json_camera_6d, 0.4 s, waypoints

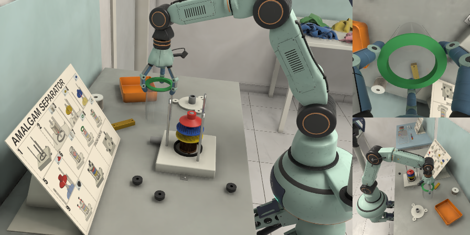R -60 -113 1272, -7 86 50, -11 50 -86, 94, tips 0 -56 146, 47 27 147, -47 28 147. Base. Camera 685, 7 -86 -51
{"arm": {"position": [-0.060, -0.113, 1.272], "rotation": [0.992, 0.114, -0.057, -0.107, 0.496, -0.862], "gripper": 0.094, "thumb": [0.000, -0.056, 0.146], "index": [0.047, 0.027, 0.147], "middle": [-0.047, 0.028, 0.147]}, "base": [0.000, 0.000, 0.000]}

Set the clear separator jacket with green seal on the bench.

{"arm": {"position": [-0.061, -0.110, 1.272], "rotation": [0.992, 0.116, -0.056, -0.107, 0.497, -0.861], "gripper": 0.072, "thumb": [0.000, -0.053, 0.146], "index": [0.043, 0.024, 0.147], "middle": [-0.042, 0.025, 0.147]}, "base": [0.000, 0.000, 0.000]}
